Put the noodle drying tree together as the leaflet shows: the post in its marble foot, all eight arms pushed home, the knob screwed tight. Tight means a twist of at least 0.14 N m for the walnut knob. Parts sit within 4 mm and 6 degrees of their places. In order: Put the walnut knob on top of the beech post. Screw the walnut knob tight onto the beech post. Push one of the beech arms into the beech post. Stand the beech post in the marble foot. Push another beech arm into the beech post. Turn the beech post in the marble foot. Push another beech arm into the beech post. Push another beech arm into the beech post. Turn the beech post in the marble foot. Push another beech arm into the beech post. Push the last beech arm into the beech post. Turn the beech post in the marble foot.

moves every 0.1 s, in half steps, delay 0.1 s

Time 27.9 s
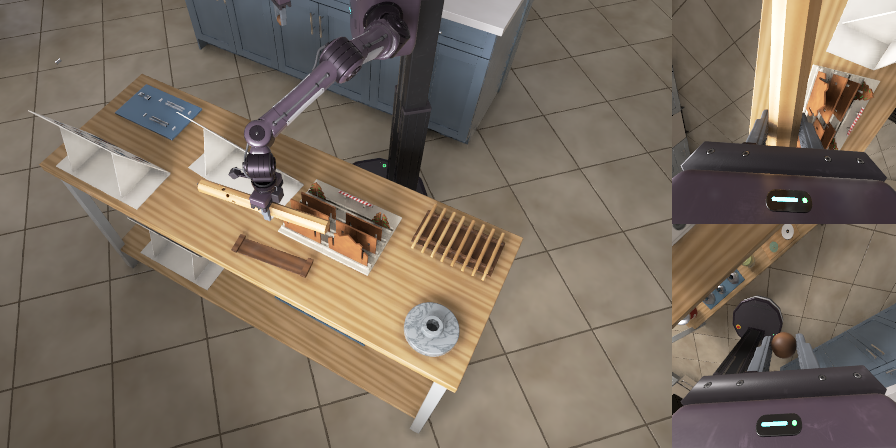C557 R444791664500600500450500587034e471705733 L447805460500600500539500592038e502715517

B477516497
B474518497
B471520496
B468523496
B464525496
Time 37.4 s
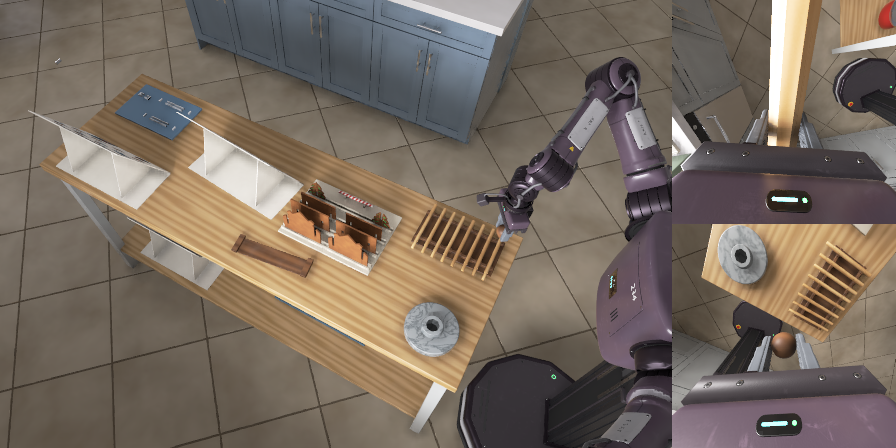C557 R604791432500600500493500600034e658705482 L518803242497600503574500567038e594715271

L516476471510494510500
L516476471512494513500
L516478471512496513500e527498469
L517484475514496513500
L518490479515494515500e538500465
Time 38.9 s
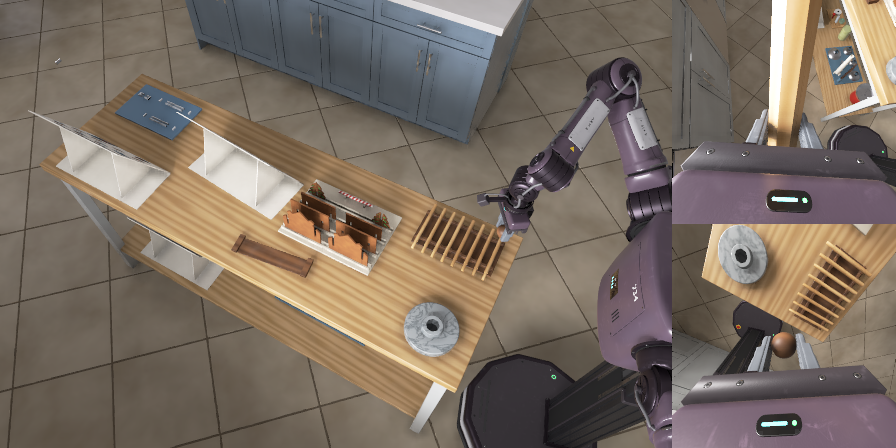C557 R604791431500600500493500600034e658706482 L524803238453576545568500573038e627724243

L496502542518504520500
L494500550518506522500
L489500565522506523500
L484496582526508525500e497538493
L477488604529512528500
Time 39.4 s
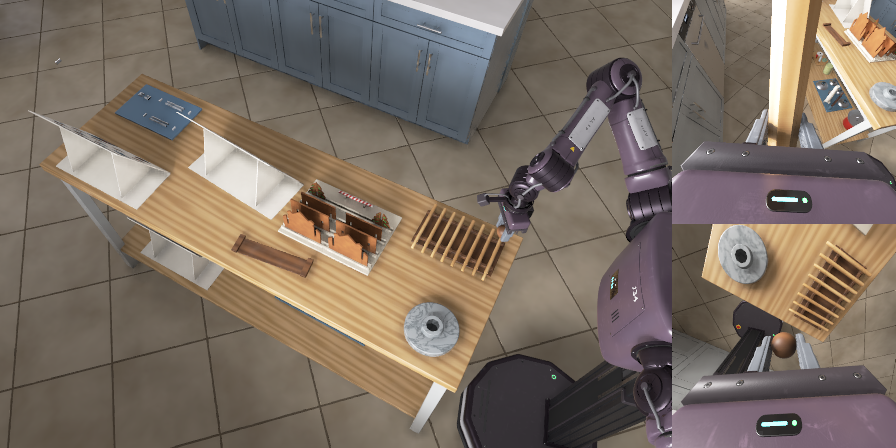C557 R604790431500600500493500600034e657705482 L520804254442553561573500569038e631734240

L468474638535518531500
L464454672538522532500
L470438669533522527500
L482434641525518519500
L492438611520516512500
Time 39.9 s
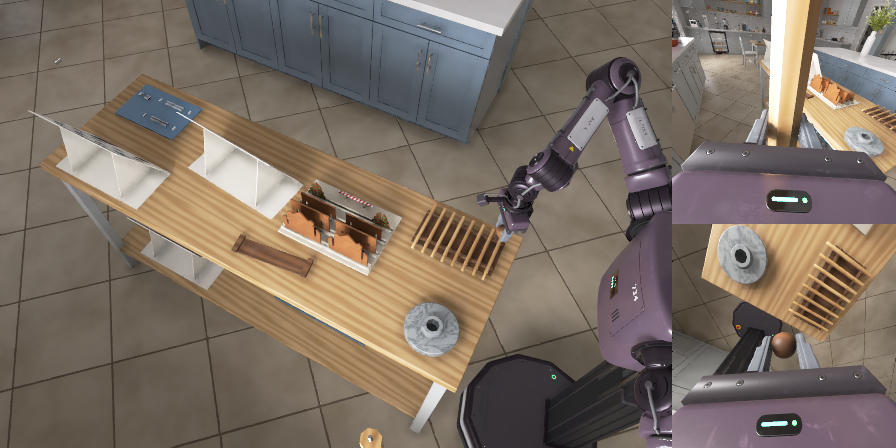C557 R604791432500600500493500600034e657705482 L511793295447517583584500554038e625748242

L499444587515514509500
L502450574511512508500
L504456564511510506500
L505462556509508506500
L505466546505506505500
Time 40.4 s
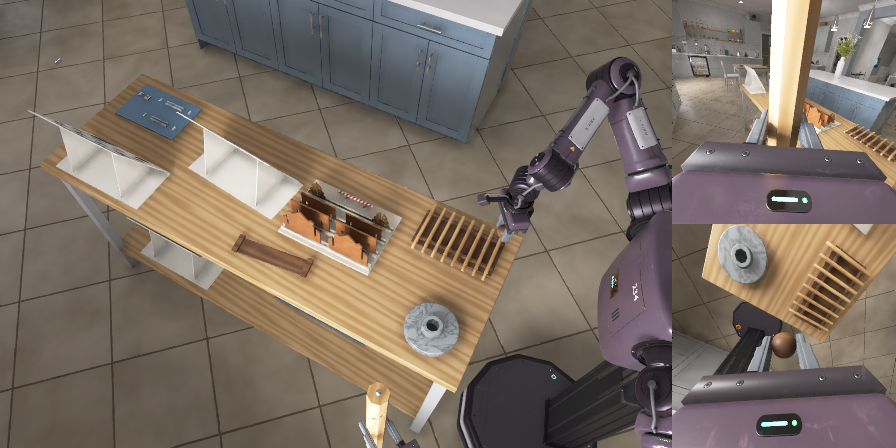C557 R604791431500600500493500600034e657705482 L511780315455503589589500545038e620753244

L507472536504506503500
L507478526504504501500
L507486516504502501500
L505492507
hold
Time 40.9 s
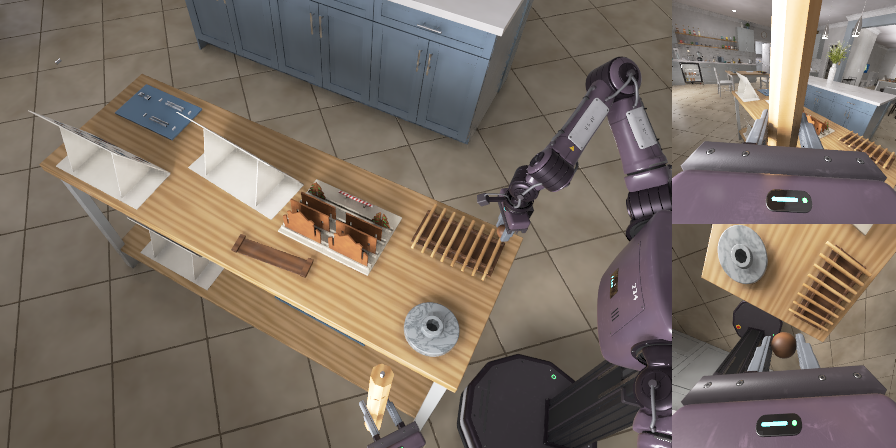C557 R604791432500600500493500600034e657705482 L511776321458500591591499542038e619755245

hold
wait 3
L506494501
hold
hold
L516502522500498502500
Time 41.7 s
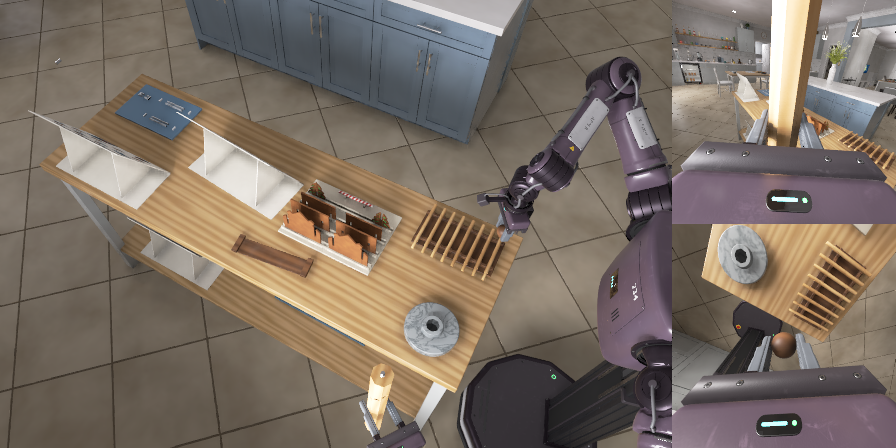C557 R604791432500600500493500600034e657705482 L511776321458500591591499542038e619755245

L530510543498494502500
L543520560498490500500
L551524569500486500500
L554528578500486500500e500500500
L551530580500486500500
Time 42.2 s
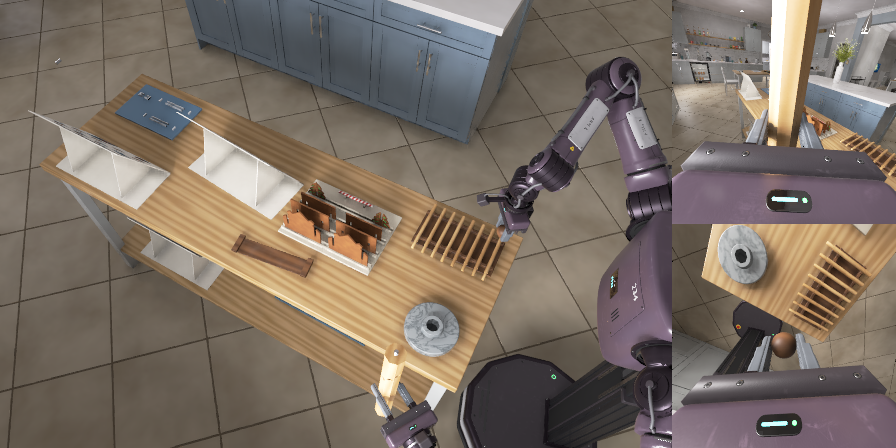C557 R604791432500600500493500600034e657705482 L521782335450501587587500550038e622752244

L549528579500486500500
L552530578500486500500
L554526576500488502500
L554528576500488500500
L553526580500486500500
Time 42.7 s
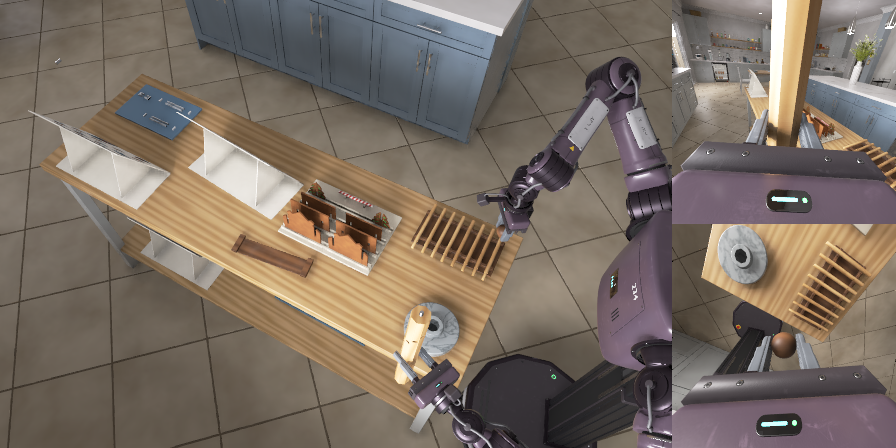C557 R604791432500600500493500600034e657705482 L534791357439501579579501561038e619762247

L553524582500486500500e477572536
L551524582500486500500
L549524581500486500500
L551528580500486500500
L552534576500488500500
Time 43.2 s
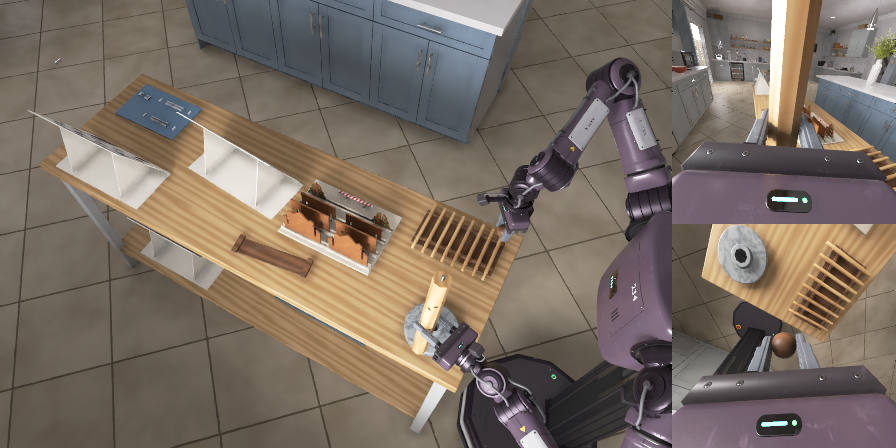C557 R604791432500600500493500600034e657706482 L548798379429501570570501571038e615785261

L551542573500488500500e506584585
L548546569500488500500
L541550561500490500500
L531552547500492500500
L518546524
